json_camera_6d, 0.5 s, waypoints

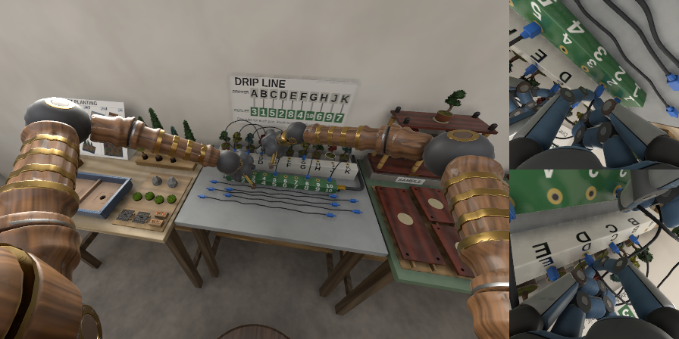R 38 -98 966, -42 12 90, -41 -91 -7, 0, tips 0 33 125, 10 1 177, 0 -27 67, -12 1 178. L -49 -14 928, 14 4 99, -14 99 -2, 0, tips 0 -33 125, 11 -2 177, 0 27 67, -11 -2 177. Base. Camera 700, 0 -73 -68
{"right": {"position": [0.038, -0.098, 0.966], "rotation": [-0.812, 0.395, -0.430, -0.409, -0.910, -0.065], "gripper": 0.000, "thumb": [0.000, 0.033, 0.125], "index": [0.010, 0.001, 0.177], "middle": [0.000, -0.027, 0.067], "ring": [-0.012, 0.001, 0.178]}, "left": {"position": [-0.049, -0.014, 0.928], "rotation": [0.980, 0.135, -0.145, -0.139, 0.990, -0.018], "gripper": 0.000, "thumb": [0.000, -0.033, 0.125], "index": [0.011, -0.002, 0.177], "middle": [0.000, 0.027, 0.067], "ring": [-0.011, -0.002, 0.177]}, "base": [0.000, 0.000, 0.000]}

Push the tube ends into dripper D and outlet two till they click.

{"right": {"position": [0.041, -0.079, 0.980], "rotation": [-0.811, 0.399, -0.427, -0.414, -0.908, -0.063], "gripper": 0.000, "thumb": [0.000, 0.034, 0.119], "index": [0.000, -0.003, 0.171], "middle": [0.001, 0.008, 0.026], "ring": [-0.001, -0.001, 0.172]}, "left": {"position": [-0.050, 0.004, 0.940], "rotation": [0.980, 0.134, -0.145, -0.139, 0.990, -0.021], "gripper": 0.000, "thumb": [0.000, -0.034, 0.121], "index": [-0.001, 0.004, 0.170], "middle": [0.001, -0.008, 0.026], "ring": [0.001, 0.004, 0.170]}, "base": [0.000, 0.000, 0.000]}
